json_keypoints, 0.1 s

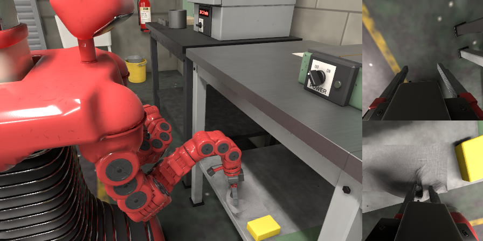R 551 2 331, 16 -6 -99, -35 -94 0, 33. L 248 468 285, 0 0 -100, 97 -26 0, 80. Camera 123 -698 1087, 25 86 -45, 96 -28 -1
{"right": {"points": [531.7, 9.8, 449.0, 559.9, 26.8, 330.6, 541.3, -22.6, 330.9]}, "left": {"points": [247.8, 468.9, 405.1, 296.2, 455.4, 285.1, 199.6, 481.4, 285.0]}}

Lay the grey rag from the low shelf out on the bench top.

{"right": {"points": [534.1, 9.6, 459.9, 565.1, 34.4, 341.4, 540.6, -30.9, 341.9]}, "left": {"points": [247.9, 468.8, 405.1, 296.3, 455.3, 285.2, 199.7, 481.3, 285.0]}}
